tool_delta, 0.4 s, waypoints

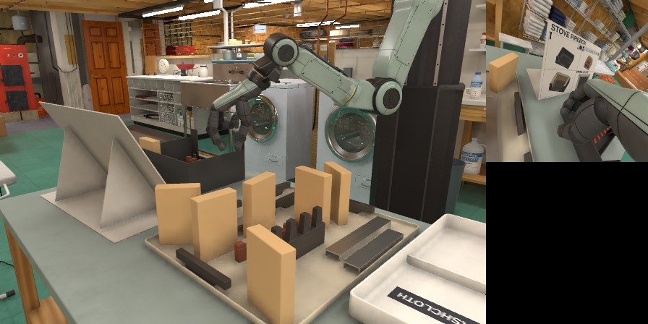R -37 210 887, -2 100 -2, -100 -2 9, 20, tips 20 37 149, 31 75 150, 8 76 150, -14 48 80. Base. Camera 370, 0 28 96, 100 2 0

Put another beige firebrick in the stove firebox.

R629434491501497548499t500501499i500500500m500500500r500500500 B500500500
